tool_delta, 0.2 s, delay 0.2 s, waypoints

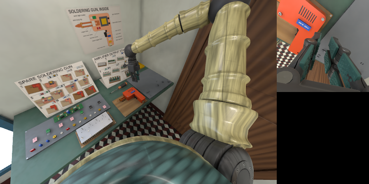R -23 498 618, 13 99 -8, 48 0 88, 19. Base. Head -27 47. Camera 1454, 0 73 68, 100 0 0

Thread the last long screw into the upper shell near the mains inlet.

R433565506501501510500 B500500500 E501500
